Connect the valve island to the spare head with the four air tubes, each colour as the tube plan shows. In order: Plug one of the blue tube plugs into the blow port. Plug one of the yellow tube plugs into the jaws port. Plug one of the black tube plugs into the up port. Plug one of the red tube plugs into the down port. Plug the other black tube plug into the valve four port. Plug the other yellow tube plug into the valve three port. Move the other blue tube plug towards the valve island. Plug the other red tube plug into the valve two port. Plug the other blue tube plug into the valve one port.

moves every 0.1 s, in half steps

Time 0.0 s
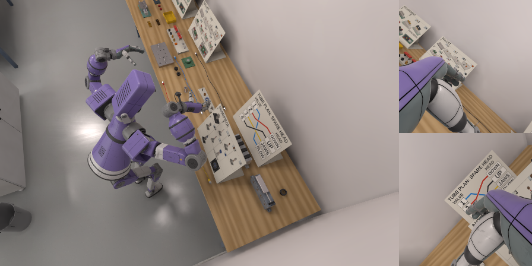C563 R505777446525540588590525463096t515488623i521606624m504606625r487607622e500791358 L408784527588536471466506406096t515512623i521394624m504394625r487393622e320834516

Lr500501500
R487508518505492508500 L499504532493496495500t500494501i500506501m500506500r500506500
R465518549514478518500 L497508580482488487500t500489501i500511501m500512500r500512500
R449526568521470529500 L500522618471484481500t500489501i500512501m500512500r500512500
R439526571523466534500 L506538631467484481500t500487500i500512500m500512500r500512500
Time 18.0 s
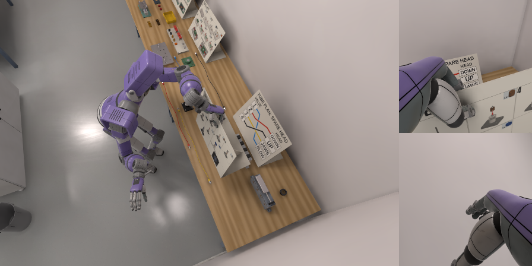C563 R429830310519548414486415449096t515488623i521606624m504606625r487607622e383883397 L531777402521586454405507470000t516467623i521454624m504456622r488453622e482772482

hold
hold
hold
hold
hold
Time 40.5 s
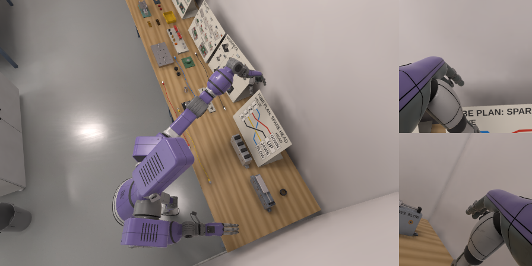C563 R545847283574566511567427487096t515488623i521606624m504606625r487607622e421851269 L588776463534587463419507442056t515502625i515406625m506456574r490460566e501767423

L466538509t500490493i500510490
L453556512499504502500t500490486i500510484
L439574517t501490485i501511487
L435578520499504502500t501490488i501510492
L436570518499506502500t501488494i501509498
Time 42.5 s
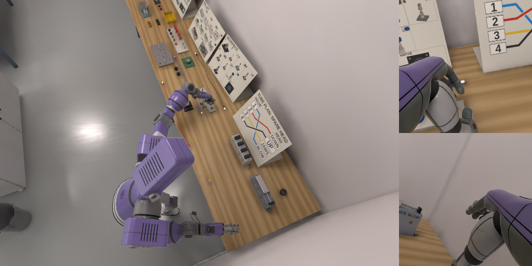C563 R545847283574566511567427487096t515488623i521606624m504606625r487607622e421851268 L521856481522589460411502454016t517475607i517432608m506457575r490460566e449820429

L432564518501504503500
L433554519501504503500
L439542517
L444532516501502503500
L466520509
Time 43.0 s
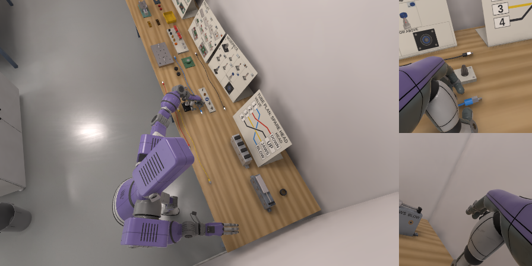C563 R545847284574566511567427487096t515488623i521606624m504606625r487607622e421851269 L503870486520590460410501457016t517475607i517432608m506457575r490460566e445820429

L489506503
hold
L500500500
L502502501
L520514501499492502500
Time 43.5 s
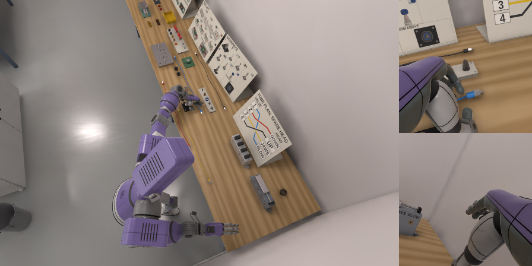C563 R545847283574566511567427487096t515488623i521606624m504606625r487607622e421851269 L502871486519590460410500457016t517475607i517432608m506457575r490460566e445820429

L538528500499486502500
L540536496500486500500
L531538493500490500500
L518534491
L509530491
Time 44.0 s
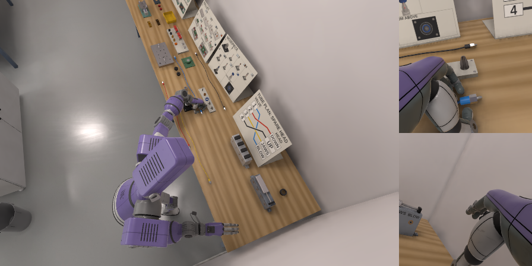C563 R545847284574566511567427487096t515488623i521606624m504606625r487607622e421851269 L510879485522590462414499449016t517475607i517432608m506457575r490460566e450823427

L504518493
L500512496
Li500499501
Lt499500501
L499510497500500500500t499498501i500501501
L499508497t500496501i500504501
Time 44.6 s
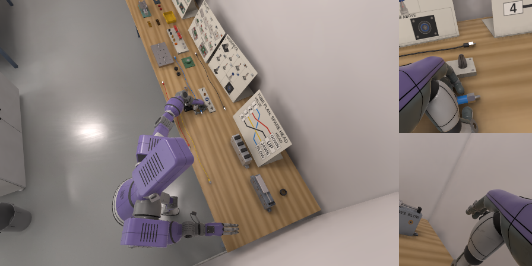C563 R545847283574566511567427487096t515488623i521606624m504606625r487607622e421851269 L510880485522590463414500449015t518474606i517432607m506457575r490460566e451824427

L499506497
L499506497t500496500i501505500
L499506497i501505500
Lt499498500
Lt499498500i500504500
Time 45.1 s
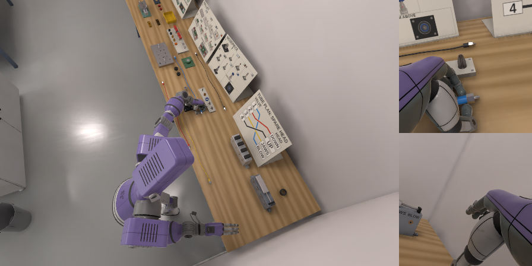C563 R545847283574566511567427487096t515488623i521606624m504606625r487607622e421851269 L511880485522590462414500449008t518470606i518439607m506457575r490460566e450824426

Lt499497501i500504501
Lt499496500i500504500
Li500504500
Lt499496500
Lt500498499i501503499m500500499r500500499
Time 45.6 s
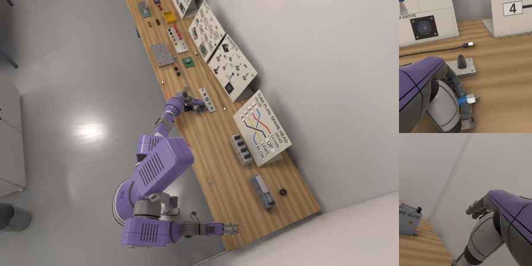C563 R545847283574566511567427487096t515488623i521606624m504606625r487607622e421851269 L511880485522590462414500449003t518467606i518442608m506457575r490460566e450824426

Lt500494497i501506497m500500497r500500497
Lt501491495i502510494
L498504499m500500497r500500497
Lt501490495i502510495m500500497r500500497
Lm500500497r500500497
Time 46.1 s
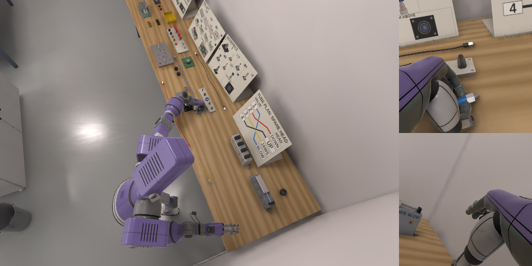C563 R545847283574566511567427487096t515488623i521606624m504606625r487607622e421851269 L511880485522590462414500449001t518466605i519444607m506456570r490460562e450824426

Lm500500497r500500497
hold
Lm500500497r500499497
hold
L499502497
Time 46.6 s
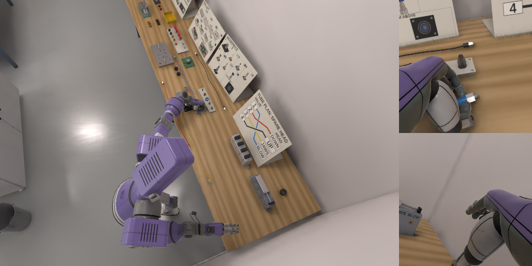C563 R545847283574566511567427487096t515488623i521606624m504606625r487607622e421851269 L511880485522590462414500449000t518465605i519444607m506456566r490459558e450824426

L507486483496496503500m500500497r500499498
L515468463494490503500
L521454452492486503500t500492496i501509496m500499498
L523454449489486503500t501491495i502510495m500499499r500499499
L527458440489486503500t500490495
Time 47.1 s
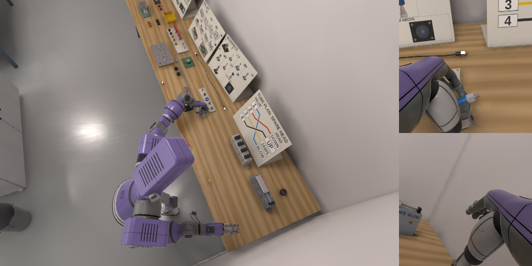C563 R545847283575566511567427487096t515488623i521606624m504606625r487607622e421851269 L516871474524588459420494440001t518466606i519444607m506456563r490457556e442830421

L534468427486484504500
L537482413484482505500
L541492402484480505500
L544500394484478505500
L544500394484478505500
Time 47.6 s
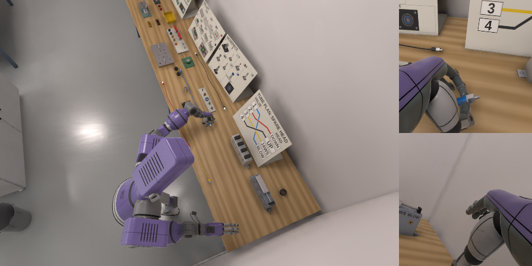C563 R545847283574566511567427487096t515488623i521606624m504606625r487607622e421851269 L527867448528583452433481428001t517465606i521444607m506455563r490457556e437838411

L543500396484480505500
L542502398484480505500
L543502396484478505500
L543502394483478507500t503490495
L542502395483480507500
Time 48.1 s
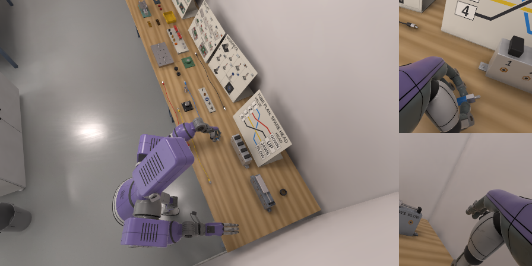C563 R545847283574566511567427487096t515488623i521606624m504606625r487607622e421851269 L538868419534578447450467420001t518465606i521444607m506455563r490457556e442846399

L543502396484480505500
L544502394486480506500
L543502396486480506500
L542502395486480506500t501493496i499507496
L543502394483478507500t502494497i499506497e541510461
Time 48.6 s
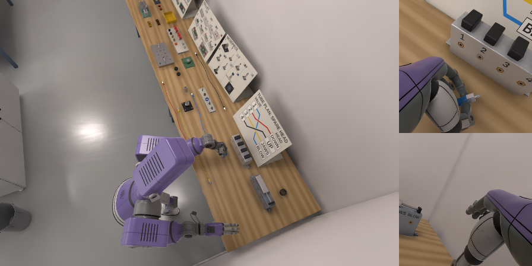C563 R545847284574566511567427487096t515488623i521606624m504606625r487607622e421851269 L550868391540572443468453418001t518466606i519444607m506455563r490457556e454852384

L543502392483478507500t501496498i499504498m500499499e538500488
L543502394486480506500t501495498e540496496
L542502395486480506500t501494497i501506497e547496484
L543502394483478507500t501496498i501504498e554494483
L543500392483478507500e559490486
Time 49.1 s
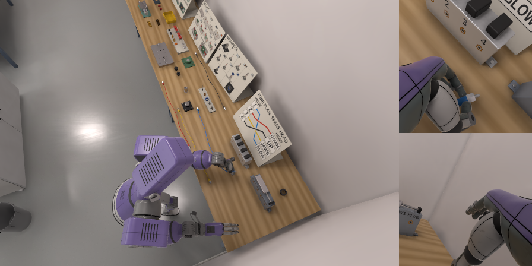C563 R545847283574566511567427487096t515488623i521606624m504606625r487607622e421851269 L563868361548566442488440421002t519466606i519443608m506454562r490457556e466852380

L542502395486478506500t500495498i501505498e562486485
L541502397486480506500t500494497i501507497e562484481
L543502394484480505500t500493496i501508496e568480475
L541502397484478505500t501492496e563480461
L541500397483478507500t501490495i502509495e555480434
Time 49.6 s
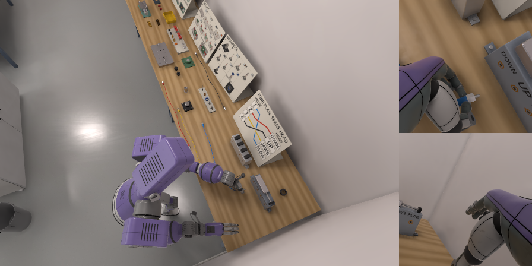C563 R545847284574566511567427487096t515488623i521606624m504606625r487607622e421851269 L575869333556561444507429430002t519466606i519444608m506454562r490457556e484847373

L541500397483480507500i502510495e547478414
L543500394486480506500t501489495i502511495e545472411
L545502402486480506500i502511494e552462435
L549502415486482504500e561452462
L549506458492488503500e556456489
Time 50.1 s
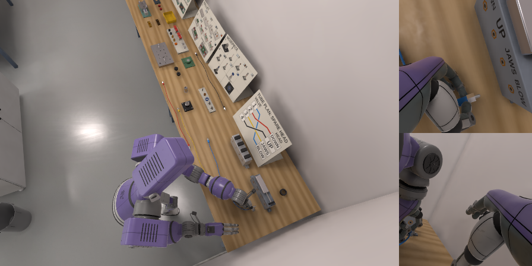C563 R545847283574566511567427487096t515488623i521606624m504606625r487607622e421851269 L588869308563557447522422442002t519466606i520444608m506454562r490457556e498838354

L547508497e544464507
L527506512e525480513
L510500507
Lt501490495i500510495
Lt501493497i500506497
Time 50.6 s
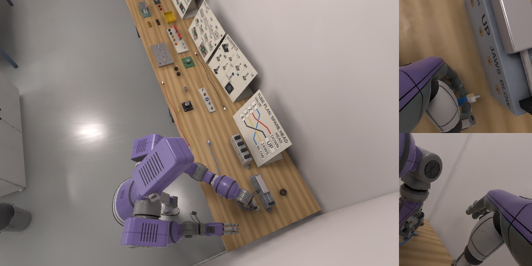C563 R545847283574566511567427487096t515488623i521606624m504606625r487607622e421851269 L593870309563557447523421443002t519466606i519444608m506454562r490457556e504833355

Lt501495498i500505498
hold
hold
L509498505499498502500
L519498508
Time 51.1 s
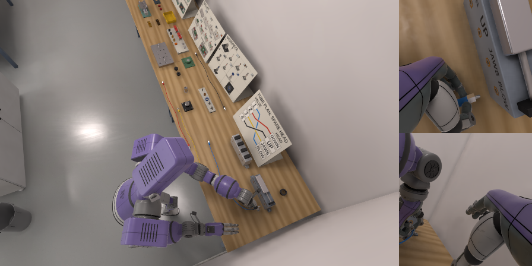C563 R545847283574566511567427487096t515488623i521606624m504606625r487607622e421851269 L594870310563557448524421443002t519466607i519444609m506454562r490457556e505832355

L522496509497498501500
L519496510
L516498508499500502500
L515500506
L512498504
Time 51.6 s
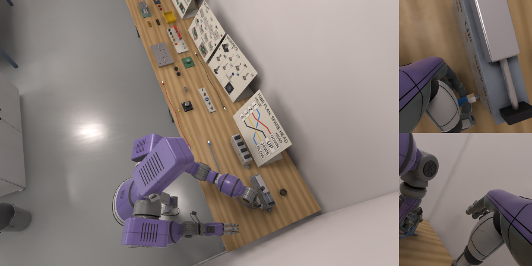C563 R545847283574566511567427487096t515488623i521606624m504606625r487607622e421851269 L599869312563557447525421445002t519466607i519444609m506454562r490457556e508829355

L509500505
L512498504
L512498502e512488507
L512496504t501494497i501506496
L514496507t501493497i501507496
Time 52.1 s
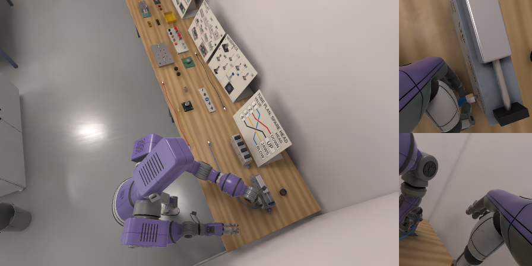C563 R545847283574566511567427487096t515488623i521606624m504606625r487607622e421851269 L601869312563557447525421444002t518466606i519444608m506454562r490457556e510827355

L514496507t501492496i501508495
L515496506t502491496i502509495
L514494507t502490495i502510494
L514492507t503489495i502511494
L513492509
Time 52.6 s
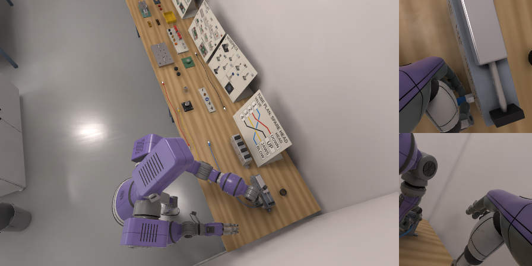C563 R545847283575566511567427487096t515488623i521606624m504606625r487607622e421851269 L602868313563557447526421445002t517465606i518443608m506454562r490457556e511826355

hold
L506498505t503490495
L502502501
L498504499
L496506500
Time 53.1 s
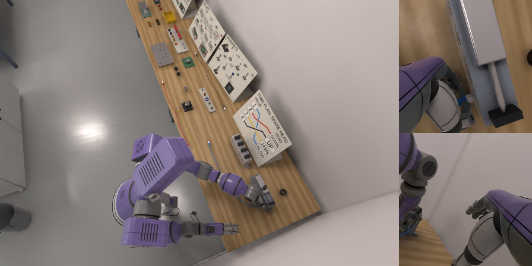C563 R545847284575566511567427487096t515488623i521606624m504606625r487607622e422851269 L602869313563557447525421445002t518465606i519444608m506454562r490457556e511826355

L496504500t501491496i502510495
L496504500t501492496i502508495
Lt501490495i502509495
Lt502489494i502510494
R498500504502498501500 Lt501491495i501508495
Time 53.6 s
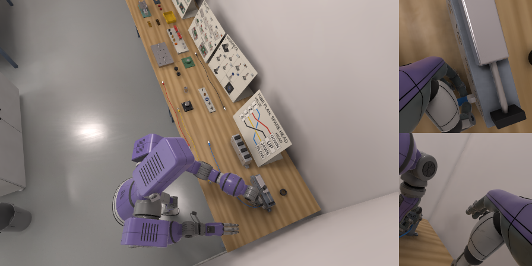C563 R545847284574566511567427487096t515488623i521606624m504606625r487607622e421851269 L601869313563557447525421444002t519466607i521444608m506454562r490457556e511827355

R485500519514492503500 L500500500t500497498i500503498
R471500537529486509500 L502500501t499501500i498500500
R459500548538480513500 Lt500502500i499499500
R452498556540476514500 Lt500503500i499498500
R454498553537478515500 Lt500503500i500497499
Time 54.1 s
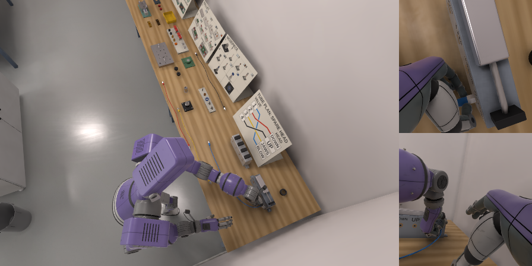C563 R535847296563565542577439479096t515488623i521606624m504606625r487607622e417849262 L601869313563557447525421444006t518469607i519442608m506454562r490457556e511826355

R461498543532482512500 Lt500506501i499492499m500501502r500501502
R476498524519490508500 Lt499508500i499489500m500502506r500501505
L496496503t499505500m500502507r500503506
R499500502 L479484514t499501499i499496500m500502508r500502506
L461472527501504498500m500500506r500501505
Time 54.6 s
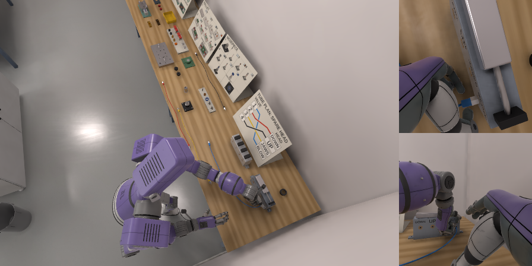C563 R530846301557563553581445477096t515488623i521606624m504606625r487607622e414848258 L598867315563557447525421444016t517475607i518431608m506457571r490460562e509828357

L444472545510516494500m500500505r500500504
L439478556518528491500
L438484562523538490500e461528590
L439486565525542486500e461516599
L439486565525544486500
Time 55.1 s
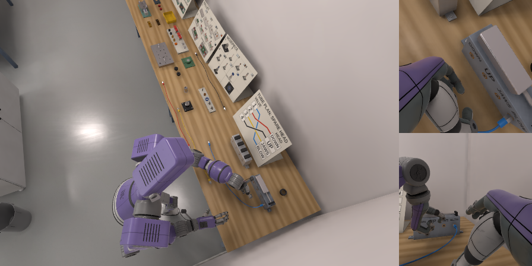C563 R530846301557563553581445477096t515488623i521606624m504606625r487607622e414848258 L582862330552562441498432427016t517475606i517432608m506457574r490460566e499837378

L437486564527544487500
L436488566527544487500
L439486565527544487500
L440486563526542489500
L441486561524542488500e448460599
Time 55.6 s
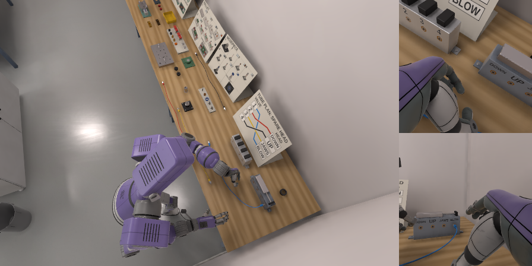C563 R530846301557563553581445477096t515488623i521606624m504606625r487607622e414848258 L564858348536572440459455421016t517475606i517432608m506457574r490460566e485834404

L440486563525544486500e444446602
L437486564527544487500e439436599
L438486562524542488500e437424589
L439486565525542486500e435404588
L440488563525542486500
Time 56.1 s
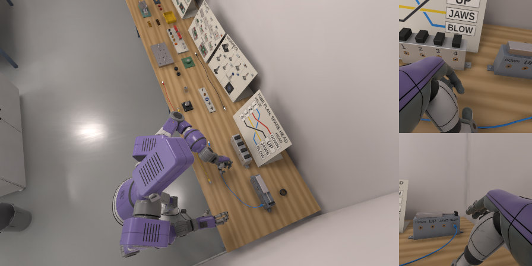C563 R530847301557563553581445477096t515488623i521606624m504606625r487607622e414848258 L546855365523582448425481436016t517475606i517432608m506457574r490460566e469815429

L438490562527542487500
L439496560523536490500
L442506558518530491500
L449512550514526494500
L455514542512522495500
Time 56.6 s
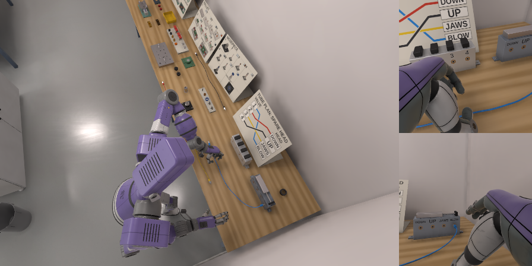C563 R530846301557563552581445477096t515488623i521606624m504606625r487607622e414848258 L531856381517589458408498460016t517475606i517432608m506457574r490460566e461776441

L473510526
hold
L499500502502500501500
hold
L500500500500500500500
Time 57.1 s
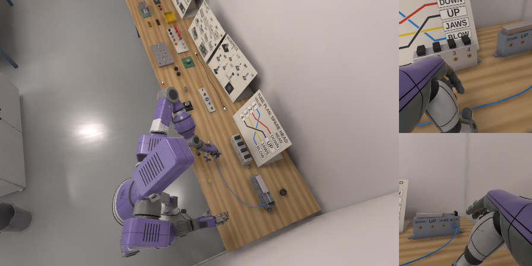C563 R530846301557563552581445477096t515488623i521606624m504606625r487607622e414848258 L528857383516590459407500462016t517475606i517432608m506457574r490460566e461769441

hold
hold
hold
Re505500482
Re509500471
hold
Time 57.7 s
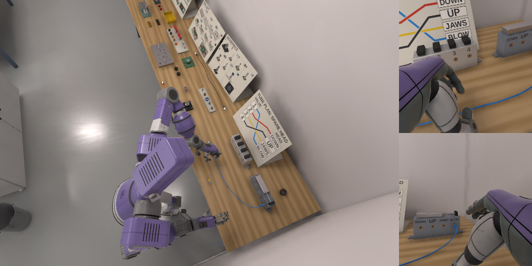C563 R530846301557563552581445477096t515488623i521606624m504606625r487607622e415848255 L528857383516590459407500462016t517475606i517432608m506457574r490460566e461769441

hold
hold
hold
B498496500
B495489501
B493481501
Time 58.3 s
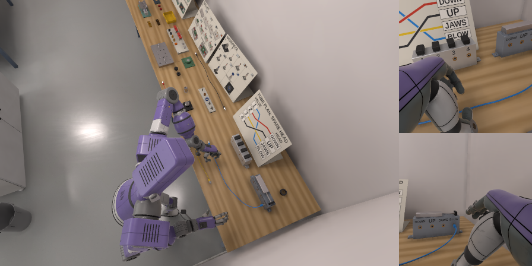C563 R530846300557563552581445478096t515488623i521606624m504606625r487607622e415848253 L527857382516590459407499462016t517475606i517432608m506457574r490460566e460769439

B491474501
B489470501
B488468501
B488468501
B488470502
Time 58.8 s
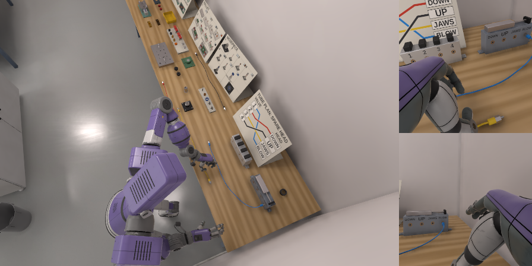C563 R523846284557563553581445478096t515488623i521606624m504606625r487607622e408848237 L520857366517590459408500462016t517475606i517432608m506457574r490460566e453769423

B489473502
B492479501
B494485500
L503502504 B497492500
hold
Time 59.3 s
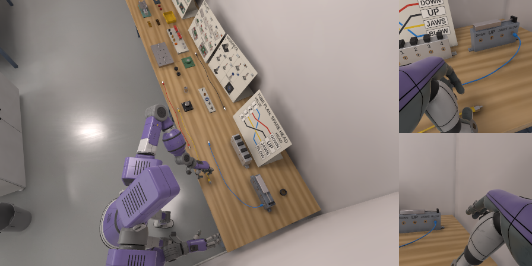C563 R518846274557563553581445478096t515488623i521606624m504606625r487607622e404848227 L515857355517590460408500462016t517475606i517432608m506457574r490460566e448769413

hold
hold
hold
hold
L509500491506502497500
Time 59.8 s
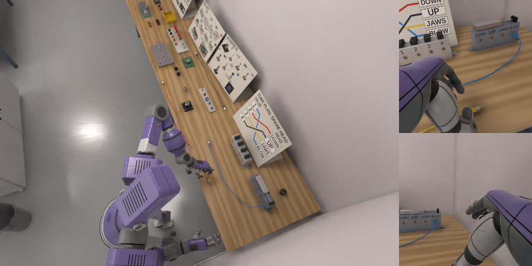C563 R518846274557563553581445478096t515488623i521606624m504606625r487607622e404848227 L515857356517590459408500462016t517475606i517432608m506457574r490460566e448769413

L520500484512506495500
L522500480514508494500
L520500484515508497500
L516500483516508500500
L513500484515508501500
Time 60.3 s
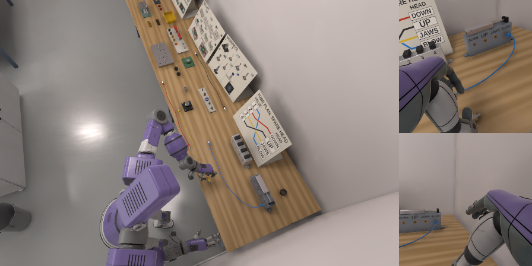C563 R518846274557563553581445478096t515488623i521606624m504606625r487607622e404848227 L521857352517594470405507468016t517475606i517432608m506457574r490460566e447784413

L509500484514508503500
L506500485516510504500
L501500485515512506500
L500500484511514508500
L500498475509516509500
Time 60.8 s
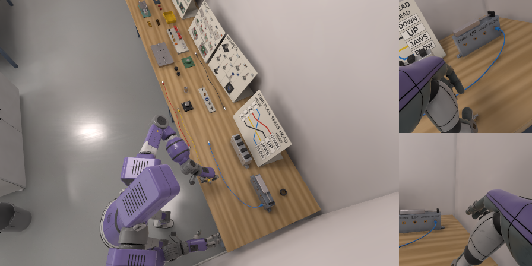C563 R518846274557563553581445478096t515488623i521606624m504606625r487607622e404848227 L521857348510598482402506479016t517475606i517432608m506457574r490460566e447796411

L501492464505518507500
L506480446498520504500
L514466432489520499500
L524444418475518491500
L531426412466512484500
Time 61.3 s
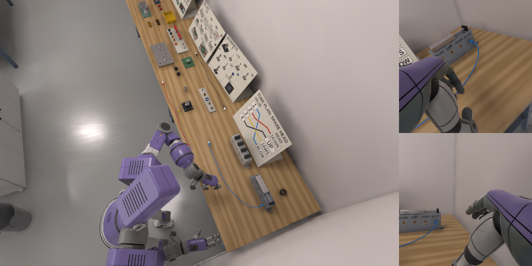C563 R518846274557563553581445478096t515488623i521606624m504606625r487607622e404848227 L524849332506596474400505497016t517475606i517432608m506457574r490460566e454808406

L535410421462506477500
L538400438461502475500
L538408471466494475500
L534428505473486479500
L517480545489476492500
